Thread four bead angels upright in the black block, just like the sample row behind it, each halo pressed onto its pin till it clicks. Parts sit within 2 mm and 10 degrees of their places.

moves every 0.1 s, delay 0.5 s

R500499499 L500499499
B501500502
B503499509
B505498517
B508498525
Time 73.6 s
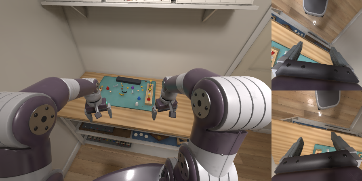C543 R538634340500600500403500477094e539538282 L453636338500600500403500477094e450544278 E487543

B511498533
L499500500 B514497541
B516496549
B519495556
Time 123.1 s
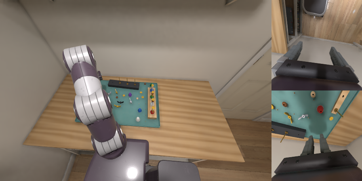C552 R422662389486594531410501456025e452560326 L384633217500600500493500400094e440541196 E414552

R487514489
R493515493
R497512495
R500509497500500500500
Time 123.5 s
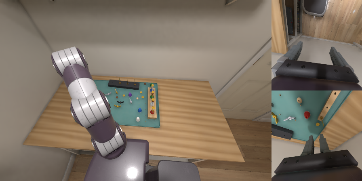C552 R409664380481594528417500444022e447560323 L384633217500600500493500400094e440541197 E414552

R501504499
hold
R501499499
hold
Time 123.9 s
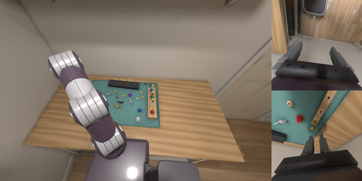C552 R405671376481594528418500443022e443564324 L384633217500600500493500400094e440541197 E414552

hold
R501502500
R501505500500500500503
R502508500
R502509499501499501495
R502510499
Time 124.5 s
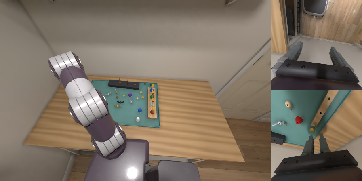C552 R405672376481594528418500443022e442565324 L384633217500600500493500400094e440541197 E414552

R502510499500500500494
R501509499500500500500
R500507499
R501505499
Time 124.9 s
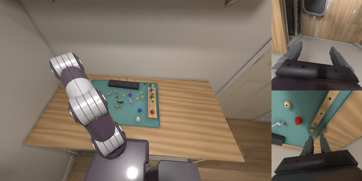C552 R405676377481594527418500443025e442567326 L384633217500600500493500400094e440541197 E414552

R501503499
R501501499
R501500499500500500503
R501499499500500500495
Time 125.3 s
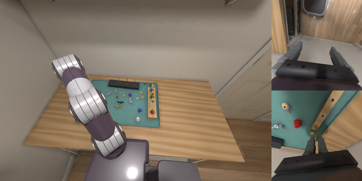C552 R405681377480594528419500442014e441570327 L384633217500600500493500400094e440541197 E414552

R501498499500500500495
R501498499500500500495
R501499499501500500497
R501499499501500500497
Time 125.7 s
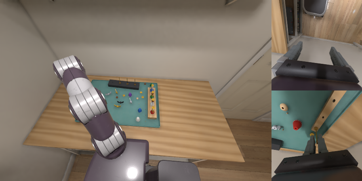C552 R405682377480594528419500442014e440571328 L384633217500600500493500400094e440541197 E414552

hold
R500499499500500500497
hold
hold
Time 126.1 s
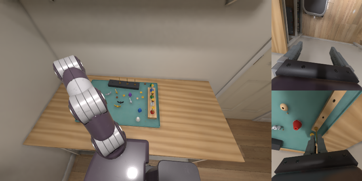C552 R405682377480594528419500442008e440571328 L384633217500600500493500400094e440541197 E414552

R501498499500500501504
hold
R501499500500500500500
hold
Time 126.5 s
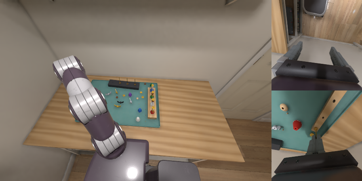C552 R405682377481594528419500442003e440571328 L384633217500600500493500400094e440541197 E414552

hold
R501498499
hold
hold
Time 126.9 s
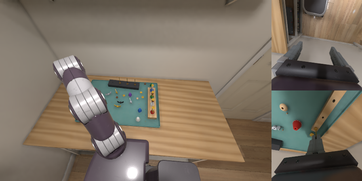C552 R405682377480594528419500442003e440571328 L384633217500600500493500400094e440541197 E414552

R501495499
R501491499
R501488499
R501486500
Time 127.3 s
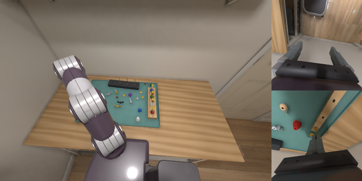C552 R405682377480594528419500442003e440571328 L384633217500600500493500400094e440541197 E414552

R502483500
R502480501500501500500
R505479504500504500500
R510479509500507500500
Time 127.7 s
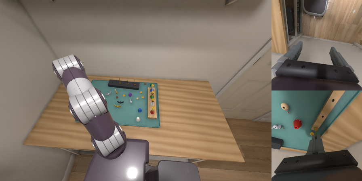C552 R405679377480594528419500442003e441569327 L384633217500600500493500400094e440541197 E414552

R515483515500509500500
R519488520500511500500
R523493522500513500500
R527495524501514500500
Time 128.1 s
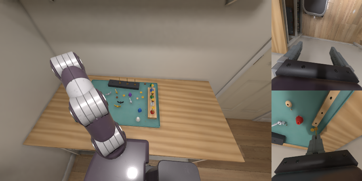C552 R406671378481594529417500444003e444564324 L384633217500600500493500400094e440541197 E414552

R527495526501515499500
R526496525500516499500
R526496525501516500500
R526497524501516500500
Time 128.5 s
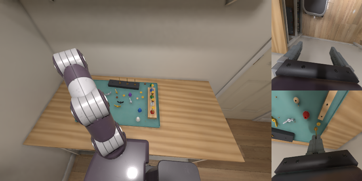C552 R414666386485594531409499459003e447563326 L384633217500600500493500400094e440541197 E414552

R527497524501516500500
R528497525501516500500
R527497526500514499500
R525497525500511499500
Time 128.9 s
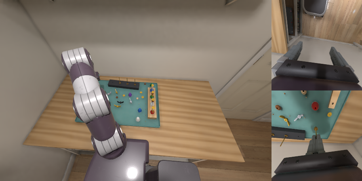C552 R425665398493594533402500481003e451565331 L384633217500600500493500400094e440541196 E414552

R523498523501508500500
R521499521501505500500
R519503517
R515508513
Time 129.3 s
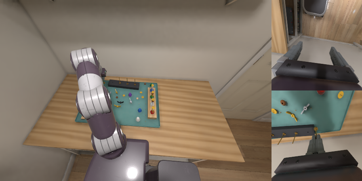C552 R437664409502594533400500505003e455569337 L384633217500600500493500400094e440541196 E414552

R510513508
R504515503501500500500
R501513500
R501510499
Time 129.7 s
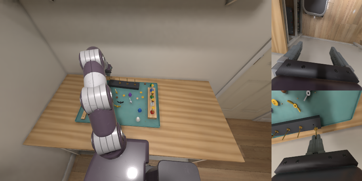C552 R446665419504594533401500513003e458573343 L384633217500600500493500400094e440541196 E414552

R501508499
R501505499
R500502499
hold
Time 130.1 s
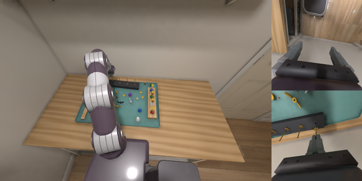C552 R448671421505594534401500513003e459578346 L384633217500600500493500400094e440541196 E414552

hold
R501499499
hold
R500499498
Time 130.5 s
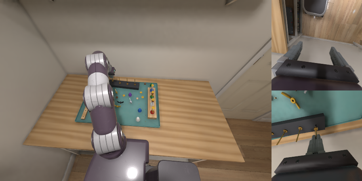C552 R448674422505594534401500513003e459580346 L384633217500600500493500400094e440541196 E414552

R499500496
hold
R500500497
R500500498
R500500499
R500501500
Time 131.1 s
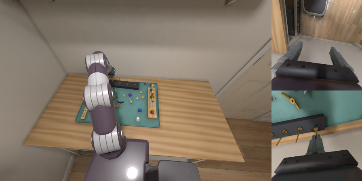C552 R448674421505594534401500513003e459580346 L384633217500600500493500400094e440541196 E414552

R500502500
R501502499
R501503499
R501504499
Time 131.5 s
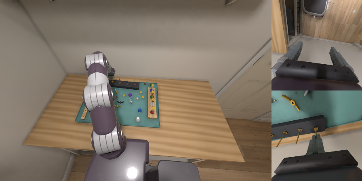C552 R448675421505594534401500513003e458580346 L384633217500600500493500400094e440541196 E414552

R501503499
R501502498
R501501498
hold
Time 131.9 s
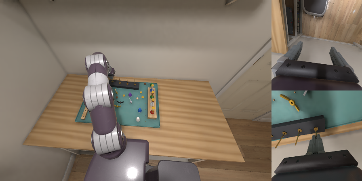C552 R448677421505594534401500513003e458581347 L384633217500600500493500400094e440541196 E414552

hold
R501500499500500500514
R501500499500500500511
hold
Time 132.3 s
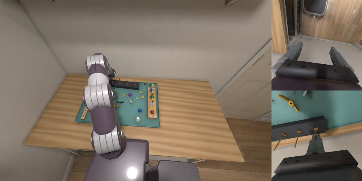C552 R448678421504594534401500513003e458582347 L384633217500600500493500400094e440541196 E414552

R500498499
hold
hold
hold
R501494499
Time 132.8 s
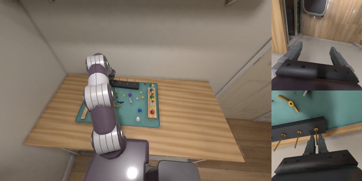C552 R448679421505594534401500513014e458582347 L384633217500600500493500400094e440541196 E414552

R501488499
R501483499
R500480499
R499476499500499500500
R498474496499497500508
R493477488499494500500
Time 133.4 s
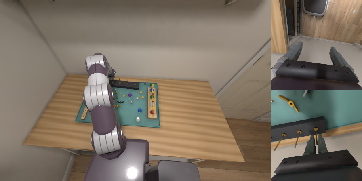C552 R448677421504594534401500513014e459581346 L384633217500600500493500400094e440541196 E414552

R487483478500492500509
R482492470500489500500
R478500465500487500509
R476503463499485500500
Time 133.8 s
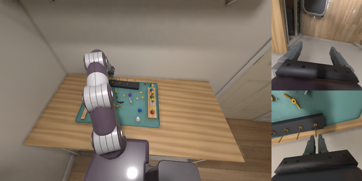C552 R447668420504594534401500512014e459575344 L384633217500600500493500400094e440541196 E414552

R476503461499484500507
R476504461499485500500
R476505462499486500500
R478512463499486500500
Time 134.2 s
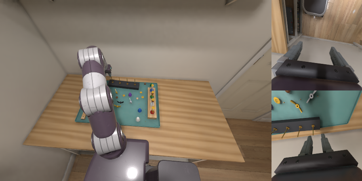C552 R441662410499594535400500497040e457566336 L384633217500600500493500400094e440541196 E414552

R482520467499488501500
R487527475500492501500
R492532483500495500500
R496532491
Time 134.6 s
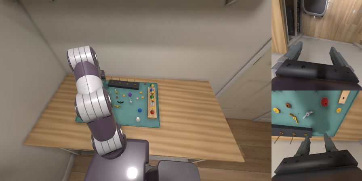C552 R430664394492594533403501475047e454561328 L384633217500600500493500400094e440541197 E414552

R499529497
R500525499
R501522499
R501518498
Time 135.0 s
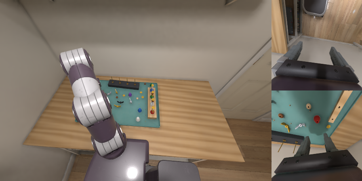C552 R423674382487594532408501460047e450565327 L384633217500600500493500400094e440541197 E414552

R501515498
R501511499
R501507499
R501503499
